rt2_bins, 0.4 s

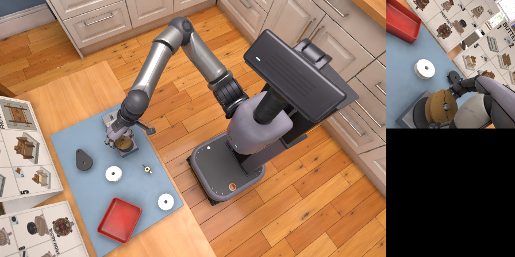R 501 -184 894, 0 0 -100, 100 4 0, 49, tips 13 7 105, 20 69 105, 5 68 105, -8 34 51. Base. Camera 442 142 1640, -23 -31 -92, -87 49 6

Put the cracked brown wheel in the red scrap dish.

0 152 169 148 128 128 127 148 128 128 128 128 128 128 128 128 128 128 128 127 128 128 128
